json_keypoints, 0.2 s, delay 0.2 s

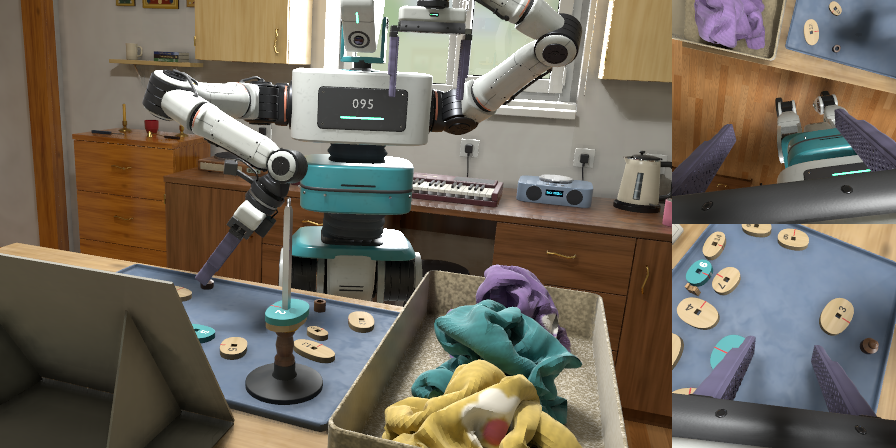R 433 -300 106, -6 -57 -82, -99 11 0, 73. L 281 120 454, 0 0 -100, 0 -100 0, 128. Base. Camera 1606 -98 514, -97 3 -25, 2 100 4
{"right": {"points": [440.1, -231.4, 204.5, 478.8, -304.9, 106.2, 386.5, -294.3, 105.9]}, "left": {"points": [281.0, 120.2, 574.0, 280.9, 46.1, 454.0, 280.8, 194.1, 453.9]}, "base": [0.0, 0.0, 0.000]}

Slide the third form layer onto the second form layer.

{"right": {"points": [408.7, -280.2, 190.7, 426.2, -361.1, 92.3, 340.0, -326.3, 92.2]}, "left": {"points": [280.6, 120.1, 574.5, 280.5, 46.0, 454.6, 280.5, 194.0, 454.4]}, "base": [-0.2, 0.0, 0.000]}
